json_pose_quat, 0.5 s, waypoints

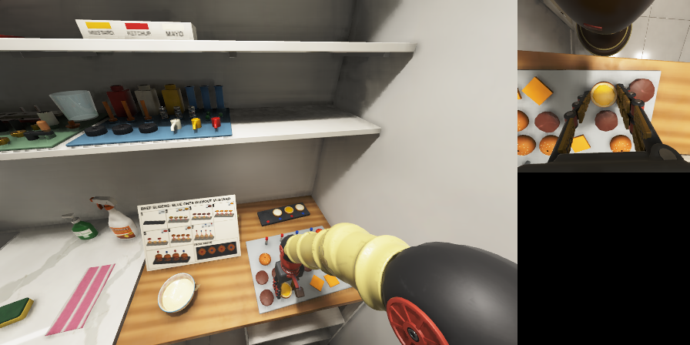R 363 70 32, 0 0 -100, -24 97 0, 54. Base. Camera 62 189 807, 82 -3 -57, -4 -100 0
{"arm": {"position": [0.363, 0.070, 0.032], "rotation": [0.002, 0.122, -0.993, -0.001], "gripper": 0.054}, "base": [0.000, 0.000, 0.000]}

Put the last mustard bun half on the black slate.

{"arm": {"position": [0.409, 0.075, 0.088], "rotation": [0.000, 0.094, -0.996, 0.000], "gripper": 0.051}}
